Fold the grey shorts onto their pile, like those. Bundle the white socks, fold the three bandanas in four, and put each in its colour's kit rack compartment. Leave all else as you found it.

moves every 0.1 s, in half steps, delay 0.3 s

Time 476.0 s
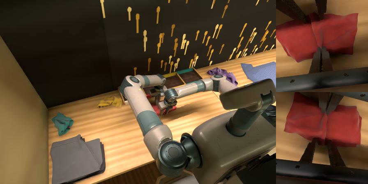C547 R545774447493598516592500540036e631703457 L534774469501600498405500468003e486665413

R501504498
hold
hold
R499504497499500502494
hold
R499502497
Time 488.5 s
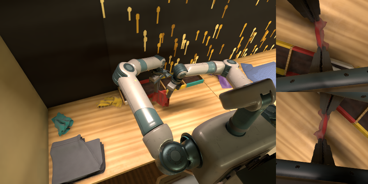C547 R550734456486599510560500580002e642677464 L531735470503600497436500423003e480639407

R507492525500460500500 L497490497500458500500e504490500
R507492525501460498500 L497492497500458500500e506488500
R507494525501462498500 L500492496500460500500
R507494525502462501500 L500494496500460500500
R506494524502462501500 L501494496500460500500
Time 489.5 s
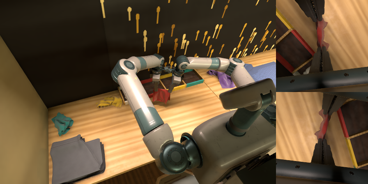C547 R554731466483599502512500599002e649674464 L530732470504600499486499401003e480633406

R502496529501462498500 L503496493501460498500
R500496528503464499500 L503496493501462498500e506490500
R497496525502466501500 L503496493500466500500
R497496518502472501500 L502498494500472500500
R499496513500480500500 L504498495500478500500
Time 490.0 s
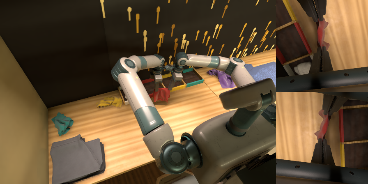C547 R554731472484599497486500599002e649674464 L530732469505600500514500401003e481631405

R500498506500488500500 L501500496500486500500
hold
hold
hold
hold
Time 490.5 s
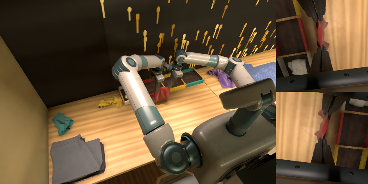C547 R554730476485599495469500595002e647673464 L531732469505600501532500405003e482628405

hold
R499498497500498500500
hold
hold
hold
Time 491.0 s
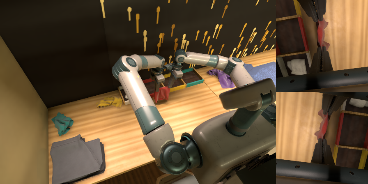C547 R554730476485599495468500595002e647673464 L531732469505600501533500406003e482628405

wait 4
R498496506504500501500 L497496503504500501500
R494494515510500502500 L494494510507500503500
R490492526516500504500 L489492522516500504500
R483492536521500506500e502490501 L487490532521500506500
R480492546526500510500 L482490545527500509500
R479494552530500512500 L481490553530500510500e498502499
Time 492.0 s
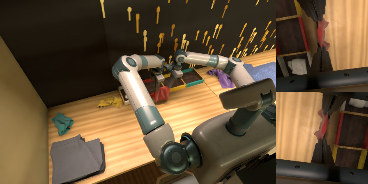C547 R554730478484599497467498594002e647673464 L530732470504600503533502406003e482628405

R480496556532500511500 L480492556532500511500e497506501
R478496560532500511500 L479494558532500511500e490518503
R476496559532500511500 L478496560534500511500e490524504
R474496559534500511500 L477500558534500511500e485534505
R474500559534500511500 L477500558534500511500e485536505
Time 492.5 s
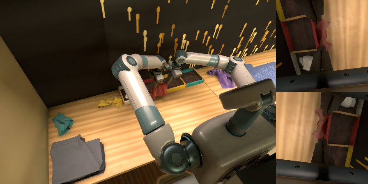C547 R550729486479597512468481593002e648672464 L527730478498598519532518407003e482626404

R474502559534500511500 L477502558532500511500e491534507
R474506559532500513500 L476508559532500511500e500532511
R476510559532498513500 L476514561532500511500
R479518558532498511500 L477518562532500511500e499546513
R481522559532500511500 L477520562532500511500e494564515
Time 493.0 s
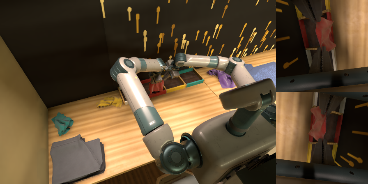C547 R546729498472590533470459586002e649673464 L523731490491591540530540414003e479630404

R480526555530500510500 L479520558530500510500
R482524551528500511500 L480522555529500509500
R484522541524500510500 L484520545525500508500
R489516532519500507500 L489516534519500506500
R493510519 L494510519
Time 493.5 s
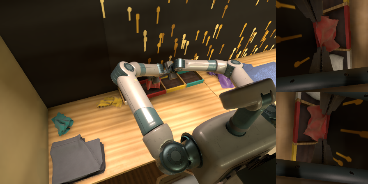C547 R541733511466579551473440576002e649679463 L518734503485580557526559424003e479639407

L497504507507500503500
hold
R499498497502500501500
hold
hold
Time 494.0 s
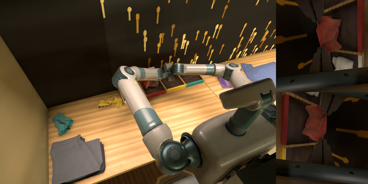C547 R539737517462571559476431568002e648684462 L516738510482572567524569431003e479646408

hold
hold
hold
hold
hold
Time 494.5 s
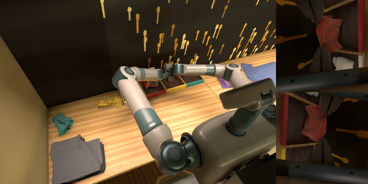C547 R539737517462571559476430568002e648684462 L516738510482572567524569432003e479646408

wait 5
R499498502 L498500499
R498500506 L497506503
R496502511502500501500 L494512509502500501500
R494506515 L493516512
R493508519504502500500 L491518516504500500500
R491508522506502500500 L490520520504500500500
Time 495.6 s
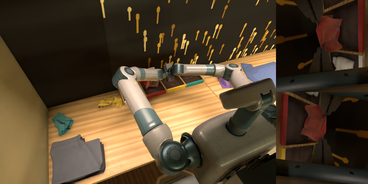C547 R539737518462571559476430568002e648684462 L516738510482572567524569432003e479646408

R490508524 L489518523506500500500
R491506529506500502500 L490514526
R490504530504500501500 L488508530
R489502534 L489504534
R486502535 L487502538502500501500e513540510
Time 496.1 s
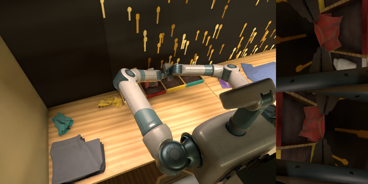C547 R538739522463570561477429566002e646686462 L514742514482571568524571433003e480651410

R485502537 L486502540e515542510
R486500535 L486502535
R487502532 L487500532
R492506520 L489504522
R498512510 L494512509
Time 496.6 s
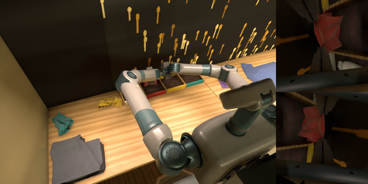C547 R535740529462569562477428566002e642686462 L512744521481570569523571434003e482656411

R501518498 L497518497
R504518489 L501518487
R506514479 L504514478
R510508470 L507508471
R510506463 L510504463
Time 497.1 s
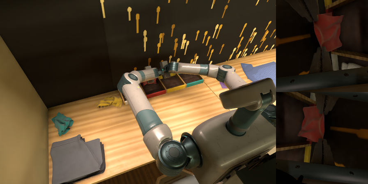C547 R534742533462568562477428565002e639687462 L510746525482569569523572434003e484660412

R514504460 L512502460
R512506460 L513504458
R511506461498500499500e513504499 L512506460498500499500
R510508463e511502500 L510508463
R511508466 L510510465e496500499
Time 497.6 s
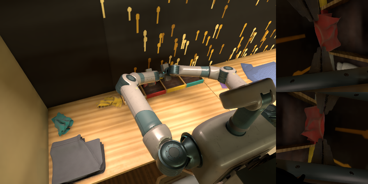C547 R536745528462568562477428565002e642689461 L512748520481569570523572435003e481661411

R511508468498500499500 L509510467498500499500
R510508470498500499500 L510508470
R508508475 L508508475
R506508481 L506506479498500499500
L503504486
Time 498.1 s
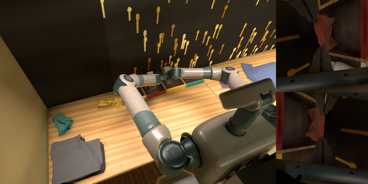C547 R538746521462569562477428566002e646690461 L514750513482570569523571434003e479660409

R503502493
hold
hold
hold
hold
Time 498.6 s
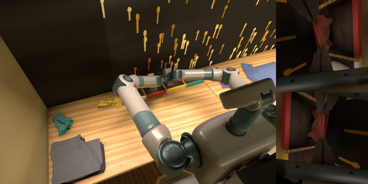C547 R539748518462570561477429567002e647691461 L515751510482571568524570433003e478660409

hold
R500498494 L500498494
R503500488 L502500490
R506502481498500499500 L505502483
R508504475 L507504477
R510506470 L509506473
R511510468498500499500 L509508471498500499500
R511512466 L512510470
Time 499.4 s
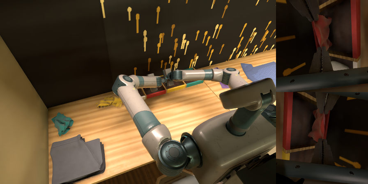C547 R539749517462570561477429567002e648691460 L516752509482571568524570433003e477660409

R511512466498500499500 L513512468497500501500
R512514464 L513514467497500501500
R513518462496500499500 L513514467
R511520461 L512516464496500499500
R510520465496500499500 L512516464e498504499
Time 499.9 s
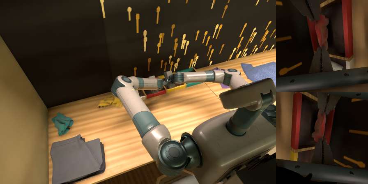C547 R541751511463571560477430568002e650693460 L517754504482571568524570432003e476661408

R508522469496500499500 L511518466496500499500e502504501
R508524475496500499500 L509520471496500499500e502506501
R505526483494500498500 L506522481494500498500e502512501
R501528492493500497500 L501524492493500497500
R497530503491500496500 L497524503491500496500
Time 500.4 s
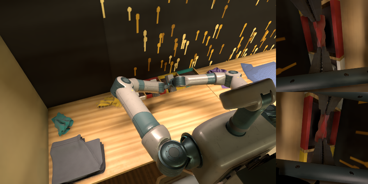C547 R544755505463572559476432569002e653696459 L520757498482573566524568431003e475662408

R494530510489500496500 L496524511489500496500
R492530514488500497500 L494526515489500496500
R492528514490500498500 L493526517491500496500
R494526515490500498500 L494524515491500496500
R494524515493500497500 L494522515493500497500
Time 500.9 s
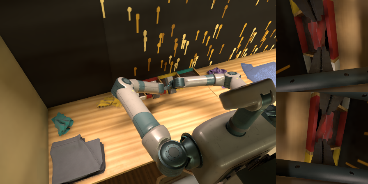C547 R544761504465576555475436573002e651697458 L520762496484577562525564428003e476664408

R495518513494498498500 L495518513494500498500
R497514512496500499500 L496514509496500499500
L498508506
R499502502498500499500 L497502501498500499500
hold
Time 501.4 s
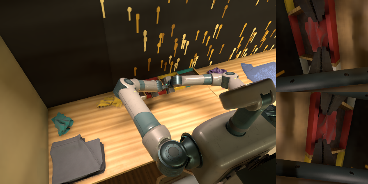C547 R542766507466580549474441577002e648698458 L519767500486581557527559424003e479666409

hold
hold
hold
R499488497 L501488498
R498478499498500499500e493482506 L501478498498500499500
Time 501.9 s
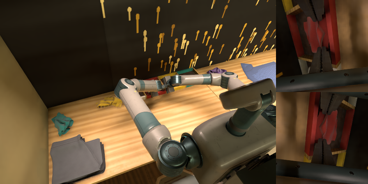C547 R542768508466581548473443578002e647698459 L519769501486582556527557423003e480667410

R498462499496500499500 L501462498
R500448500 L501450498494500498500
R500436500494500498500e497478507 L501440496494500498500e500454500
R500426500494500498500e494454515 L501432498493500497500
R501422498491500496500 L501426496493500497500
R501416496491500494500 L500424496491500496500
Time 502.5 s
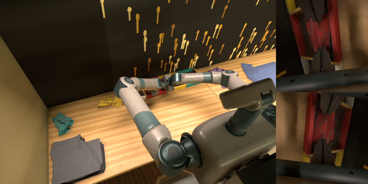C547 R542763508467582547473444578002e647695460 L519764501486582555527556422003e479664409

R502416490489500496500 L501420492488500497500
R502416484489500496500 L503418488488500497500
R506418481489500496500 L505418483489500496500
R508422475489500496500 L505426476489500496500e494450489
R510436470487500495500 L507438471487500495500
